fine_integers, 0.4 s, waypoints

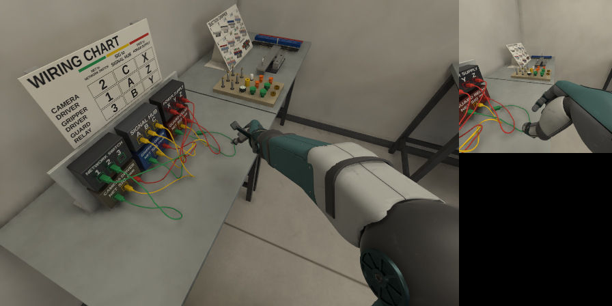R 325 632 187, -26 62 -74, 92 38 0, 16, tips 15 25 125, 15 69 125, 7 44 74. Base. Head 53 49. Camera -12 235 698, 40 52 -75, 79 -61 0
32477,63191,18686,-13763,-20618,-5270,1596,1522,2530,12455,1504,6886,12510,652,4365,7375,0,0,0,9185,8492

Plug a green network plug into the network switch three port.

32406,63224,18688,-13766,-20623,-5273,1590,1516,2471,12448,1489,6848,12507,641,4316,7356,12887,804,1269,9180,8490
